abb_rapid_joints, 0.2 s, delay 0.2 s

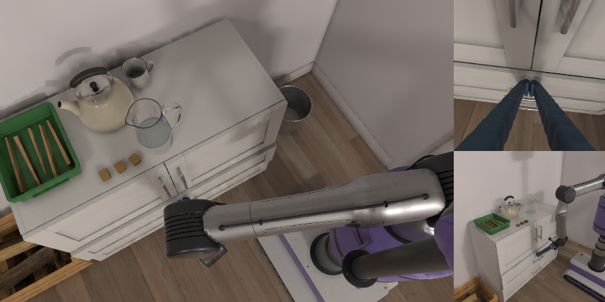R joints -68 93 97 58 -44 13, 499 498 454, 64 0 -77, 0 -100 0, 0. Torso joints 255. Camera 94 528 2021, 32 -19 -93, -50 -87 1
MoveAbsJ [-67.5,92.6,97.0,58.1,-44.2,12.6], vmax, fine, tool0;
g_MoveTo 0.0;
Set_torso [255.0];

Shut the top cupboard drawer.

MoveAbsJ [-66.5,92.6,96.3,57.7,-44.1,11.8], vmax, fine, tool0;
